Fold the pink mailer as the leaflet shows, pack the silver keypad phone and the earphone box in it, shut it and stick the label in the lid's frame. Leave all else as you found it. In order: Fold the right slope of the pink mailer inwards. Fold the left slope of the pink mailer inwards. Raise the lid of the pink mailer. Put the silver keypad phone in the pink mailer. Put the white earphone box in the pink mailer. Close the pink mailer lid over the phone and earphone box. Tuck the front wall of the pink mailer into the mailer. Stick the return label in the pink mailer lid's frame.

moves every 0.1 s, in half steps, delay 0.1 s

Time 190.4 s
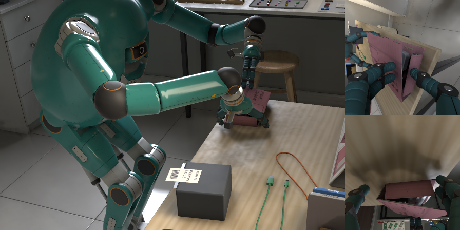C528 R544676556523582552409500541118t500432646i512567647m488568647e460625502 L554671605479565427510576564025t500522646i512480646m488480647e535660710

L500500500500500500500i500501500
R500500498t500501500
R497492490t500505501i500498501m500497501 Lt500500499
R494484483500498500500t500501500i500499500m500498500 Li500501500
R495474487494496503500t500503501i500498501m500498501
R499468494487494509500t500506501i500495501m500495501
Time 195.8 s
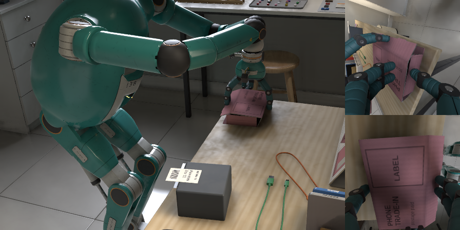C528 R551673581494600503406494532115t500433646i512565646m488566647e496613532 L554671605479565427510576564025t500522645i512480647m488480647e535660710

hold
hold
R500506498
hold
Rm500497501
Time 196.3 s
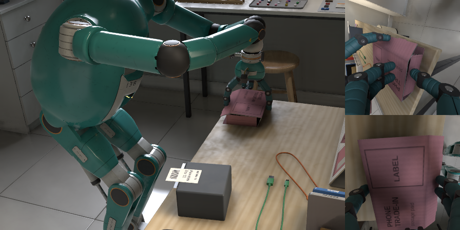C528 R551673581494600503406494532116t500433646i512566646m488566647e496613532 L554671605479565427510576564025t500522645i512480647m488480647e535660710

Rt500508500i500491500m500491500 L500502500
R500508500498500496500t500512500i500487500m500488500 L498502502
Rt500506500i500487500m500488500
R498508498498500496500t500500501i500496501m500497501 L498502502
R498508500t500505502i500494502m500495502
R500510498496502496500t500507502i500495502
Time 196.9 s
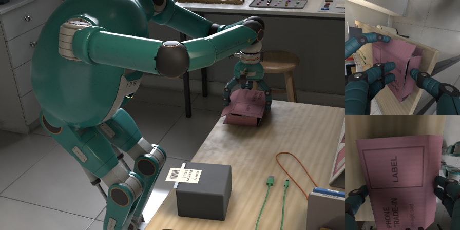C528 R551674581496600502406495532113t500434645i512564645m488564645e496613532 L554671605479565427510576564025t500522645i512480647m488480647e535660711

R498512500496500496500 L498500500
R498514500497500494500i500494502 L498502502
R498514500 L498504504
R496514500498500496500
R496514500498500496500 L498504502
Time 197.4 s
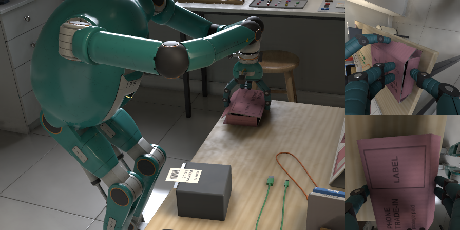C528 R550674581498600501406498533110t500436646i512563646m488564646e495613531 L553672606479565427510576564025t500522645i512480647m488480647e534661711

L498504502
R500512500498500496500
hold
L500502500
hold
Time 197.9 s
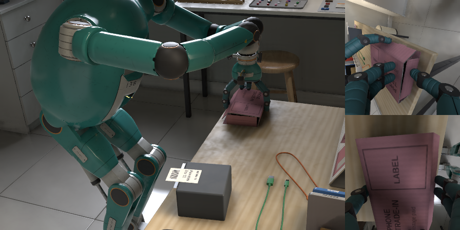C528 R550675581499600501405499532109t500437646i512563646m488564646e495614531 L553672606479565427510576564025t500522645i512480647m488480647e534661712

hold
hold
R500506498t500503501i500494502m500495502
hold
hold
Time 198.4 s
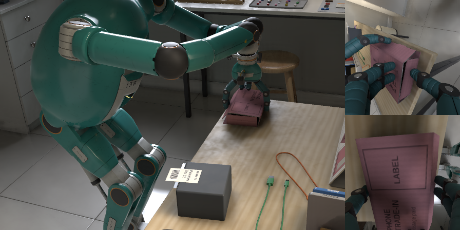C528 R550675581499600501405499532109t500437646i512563646m488563646e495614530 L553672606479565427510576564025t500522645i512480647m488480647e534661712

R500506500
hold
R500506498
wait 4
R500504498
R500502498
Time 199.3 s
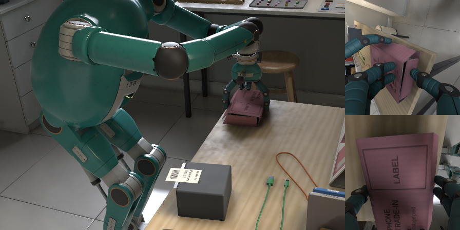C528 R550675581499600501405499533109t500437646i512562647m488563647e495614530 L553672606479565427510576564025t500522645i512480647m488480647e534661712

hold
Rt500506501m500495501
R500502498
R500500498t500509501i500492501m500492501
R500500500t500509501i500491501
R500500500t500510501i500490501m500491501
Rt500511501i500489501m500490501
Rt500512501i500489501m500489501
